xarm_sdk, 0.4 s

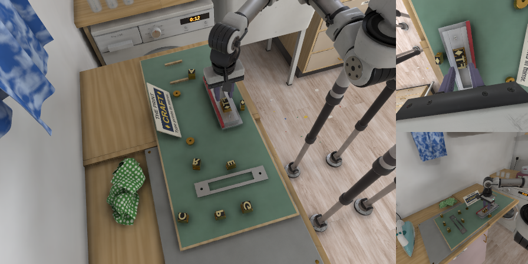R 583 -155 942, 0 0 -100, 100 1 0, 33. Base. Camera 760 387 1624, -7 -53 -84, -96 26 -8
arm.set_servo_cartesian([582.8, -155.1, 942.4, 180.0, 0.2, 90.6])
arm.set_gripper_position(252)
base.move(0.0, 0.0, 0.0)

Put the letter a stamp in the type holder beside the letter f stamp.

arm.set_servo_cartesian([593.7, -181.0, 969.1, 179.9, 0.2, 104.8])
arm.set_gripper_position(290)
